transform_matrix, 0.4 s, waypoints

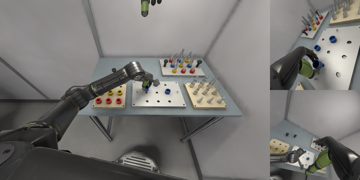R 425 41 495, 0 0 -100, 100 0 0, 96, tips 15 -12 123, 21 106 124, 4 106 125, -13 107 122, -28 104 102. L 518 18 76, 1 0 -100, -90 43 0, 27, tips 14 -24 124, 25 -66 126, 7 -65 125, -10 -43 56, -22 -42 51. Base. Camera 99 14 551, 62 12 -77, 18 -98 0
right matrix: 0.001 1.000 -0.001 0.425 1.000 -0.001 0.000 0.041 0.000 -0.001 -1.000 0.495; gripper: 0.096; thumb: 0.015 -0.012 0.123; index: 0.021 0.106 0.124; middle: 0.004 0.106 0.125; ring: -0.013 0.107 0.122; little: -0.028 0.104 0.102
left matrix: -0.431 -0.903 0.006 0.518 -0.903 0.431 0.004 0.018 -0.006 -0.004 -1.000 0.076; gripper: 0.027; thumb: 0.014 -0.024 0.124; index: 0.025 -0.066 0.126; middle: 0.007 -0.065 0.125; ring: -0.010 -0.043 0.056; little: -0.022 -0.042 0.051
base: 0.000 0.000 0.000

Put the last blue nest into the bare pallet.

right matrix: 0.000 1.000 -0.001 0.424 1.000 0.000 -0.001 0.042 -0.001 -0.001 -1.000 0.495
left matrix: -0.439 -0.899 0.007 0.517 -0.899 0.438 -0.005 0.013 0.002 -0.008 -1.000 0.065; gripper: 0.012; thumb: 0.016 -0.038 0.120; index: 0.023 -0.057 0.124; middle: 0.006 -0.060 0.123
